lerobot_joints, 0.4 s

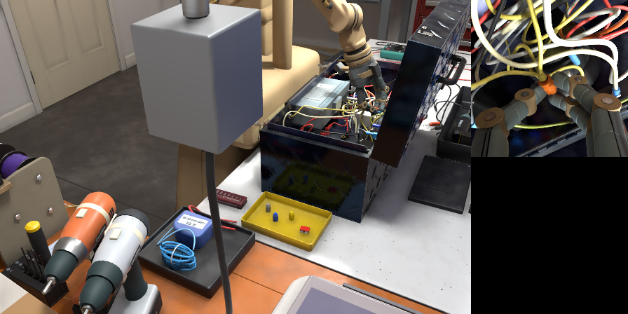R joints -92 40 94 10 29 -87, 16 427 145, -14 36 -92, -90 34 27, 2, tips 0 -9 122, 10 8 123, -10 5 122. Torso joints 445. Camera 991 668 647, -70 -46 -54, -52 85 -5
{"j1.pos": -91.8, "j2.pos": 40.1, "j3.pos": 94.0, "j4.pos": 10.2, "j5.pos": 29.2, "j6.pos": -87.1, "grip.pos": 1, "thumb_x.pos": 0.0, "thumb_y.pos": -9.2, "thumb_z.pos": 121.8, "index_x.pos": 9.7, "index_y.pos": 8.3, "index_z.pos": 123.4, "middle_x.pos": -9.7, "middle_y.pos": 5.2, "middle_z.pos": 122.5, "t1.pos": 444.8}

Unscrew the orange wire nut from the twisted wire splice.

{"j1.pos": -81.7, "j2.pos": 44.1, "j3.pos": 92.3, "j4.pos": 40.2, "j5.pos": 41.5, "j6.pos": -123.8, "grip.pos": 0, "thumb_x.pos": 0.0, "thumb_y.pos": -6.1, "thumb_z.pos": 120.7, "index_x.pos": 9.7, "index_y.pos": 3.2, "index_z.pos": 121.4, "middle_x.pos": -9.7, "middle_y.pos": 3.5, "middle_z.pos": 121.7, "t1.pos": 444.8}
